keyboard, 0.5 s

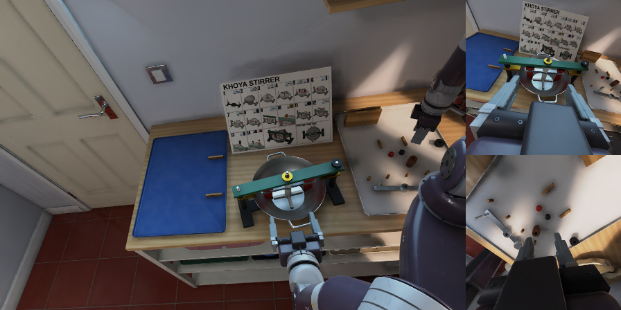R 487 795 584, -1 100 0, 47 1 88, 44. L 34 709 279, -5 40 92, 100 0 5, 94. Base. Camera 937, -14 80 58, 98 18 0

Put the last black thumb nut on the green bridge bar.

R> d65 f21 w20 q16
